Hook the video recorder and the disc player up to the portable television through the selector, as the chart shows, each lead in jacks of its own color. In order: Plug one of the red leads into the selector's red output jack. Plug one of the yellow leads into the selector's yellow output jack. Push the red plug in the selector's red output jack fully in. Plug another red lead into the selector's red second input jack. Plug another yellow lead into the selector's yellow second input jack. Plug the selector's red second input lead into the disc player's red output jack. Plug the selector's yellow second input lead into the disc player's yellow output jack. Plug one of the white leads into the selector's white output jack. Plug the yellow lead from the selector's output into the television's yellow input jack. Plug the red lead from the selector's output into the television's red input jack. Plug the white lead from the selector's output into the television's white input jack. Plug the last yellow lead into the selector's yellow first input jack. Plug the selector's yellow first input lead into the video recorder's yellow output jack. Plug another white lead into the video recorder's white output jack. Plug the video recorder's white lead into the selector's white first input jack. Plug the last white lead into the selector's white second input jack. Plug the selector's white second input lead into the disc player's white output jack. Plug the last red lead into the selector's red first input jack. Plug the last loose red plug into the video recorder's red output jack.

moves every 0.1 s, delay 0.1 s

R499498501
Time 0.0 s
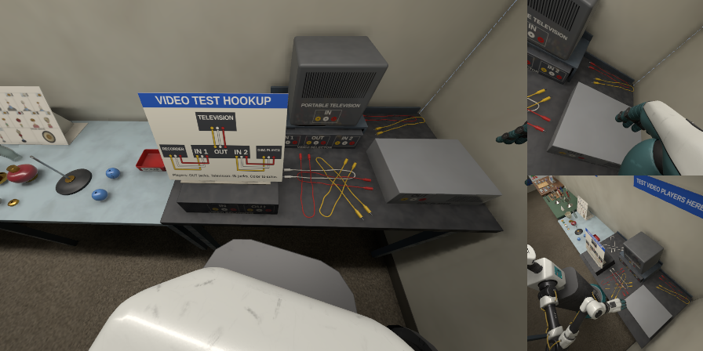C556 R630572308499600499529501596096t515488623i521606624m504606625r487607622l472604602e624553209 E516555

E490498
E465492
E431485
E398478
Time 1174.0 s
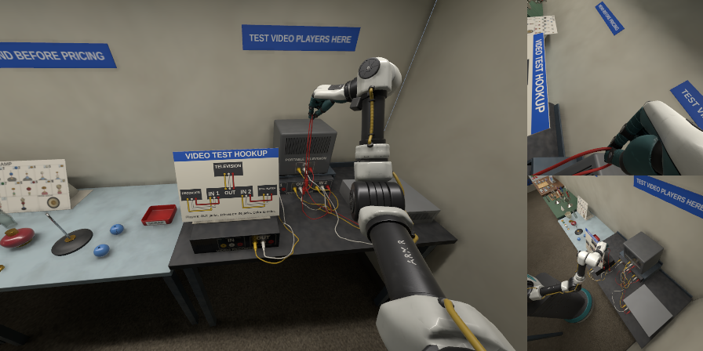C534 R543545412479585549420456541000t515544625i517550625m507545563r490543556l478542551e563569326 E479532

R495518514500501506500
R495519514500502506500
R496520514500502506500
R495520513500502506500
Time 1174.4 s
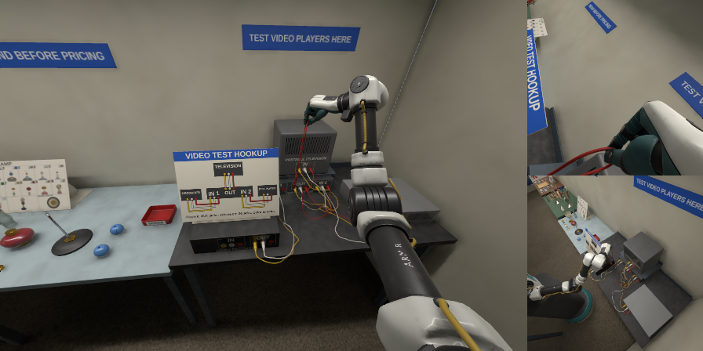C534 R541554420472583549425449543000t515544625i517550625m507545563r490543556l478542551e563574325 E479532

R496519511499502506500
R496521509499502506500
R497523508499502506500
R498525508499502506500
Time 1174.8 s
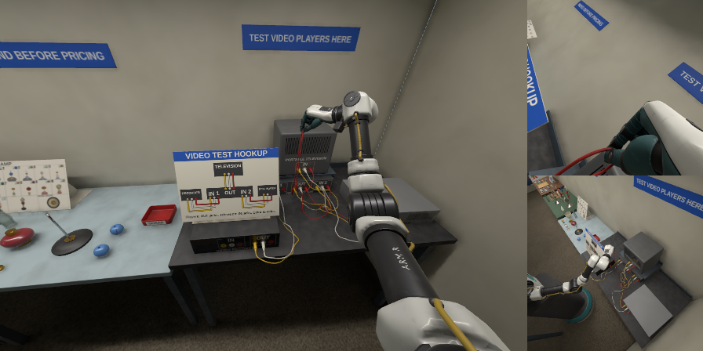C534 R539562424467581548430444545000t515544625i517550625m507545563r490543556l478542551e563576324 E479532

R498522506499502506500
R498518504499501505500
R498512502500501504500
R499508501500501503500
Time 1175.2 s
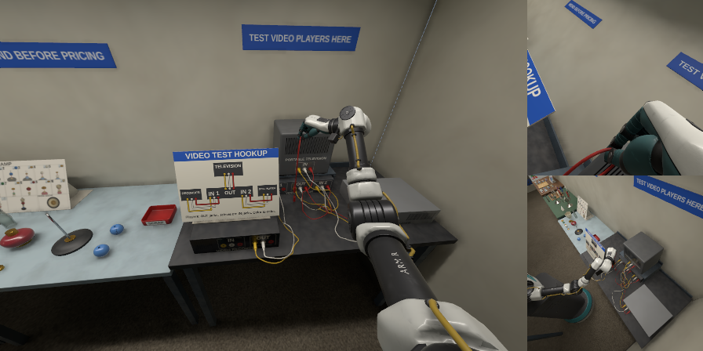C534 R539571427462579548436440548000t515544625i517550625m507545563r490543556l478542551e564581323 E479532

R499503499
R499500498
hold
hold
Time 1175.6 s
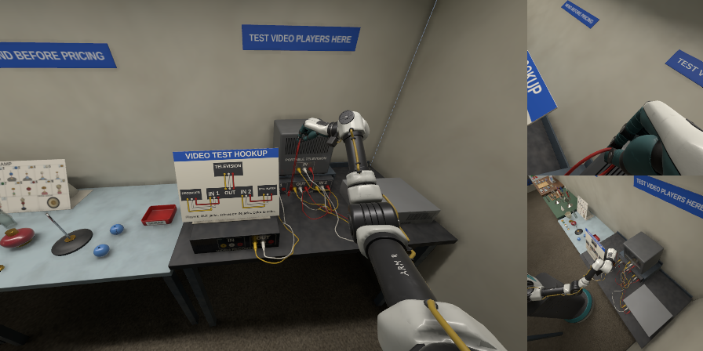C534 R539573427461578548437439548000t515544625i517550625m507545563r490543556l478542551e564582322 E479532

hold
hold
hold
hold
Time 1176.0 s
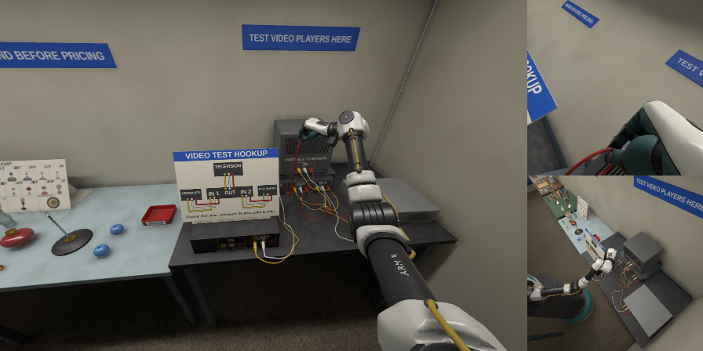C534 R539573427461578548437439548000t515544625i517550625m507545563r490543556l478542551e564582322 E479532

hold
hold
hold
hold
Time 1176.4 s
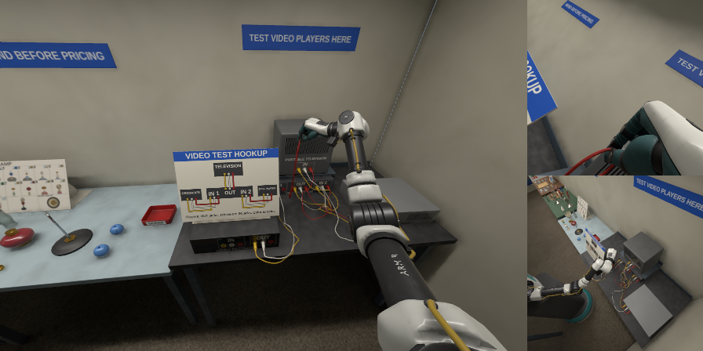C534 R539573427461578548437439548000t515544625i517550625m507545563r490543556l478542551e564582322 E479532

hold
hold
hold
hold
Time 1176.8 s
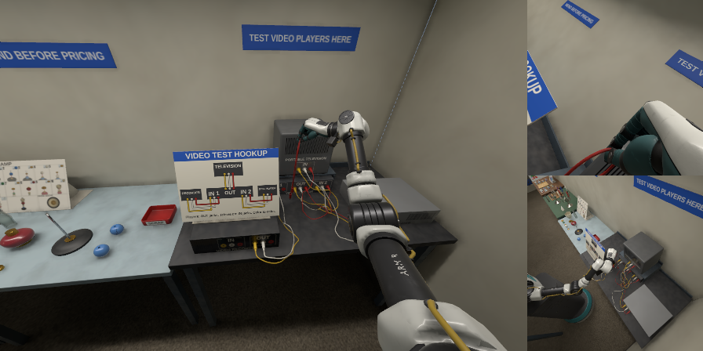C534 R539573427461578548437439548000t515544625i517550625m507545563r490543556l478542551e564582322 E479532

hold
hold
hold
hold
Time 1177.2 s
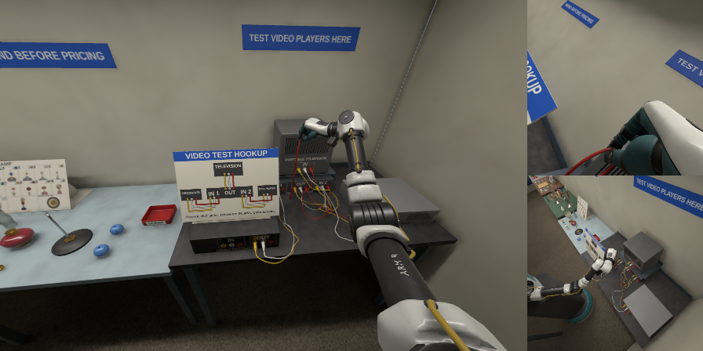C534 R539573427461578548437439548000t515544625i517550625m507545563r490543556l478542551e564582322 E479532

hold
hold
hold
hold
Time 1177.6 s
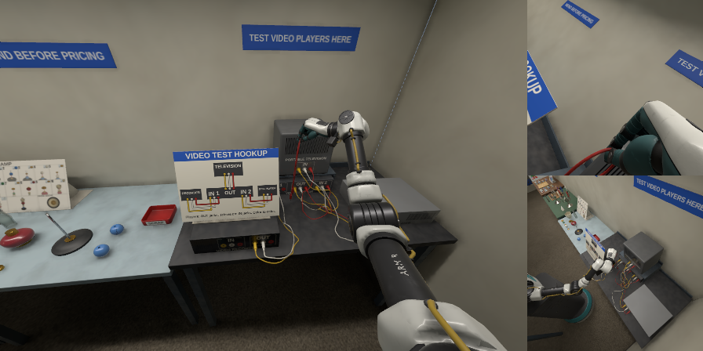C534 R539573427461578548437439548000t515544625i517550625m507545563r490543556l478542551e564582322 E479532

hold
hold
hold
hold
R500502497499500501500
